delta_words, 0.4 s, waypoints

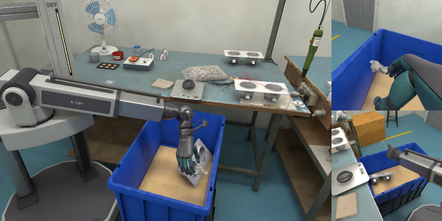R 134 747 718, 39 91 -16, -40 0 -92, 60, tips 15 10 122, 21 84 122, 4 86 123, -12 86 119, -28 87 105. Camera 1387, 0 54 84, 100 -1 0

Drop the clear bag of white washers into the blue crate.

R right 0 close 1t500500500i501505499m500495500r500500500l500500500
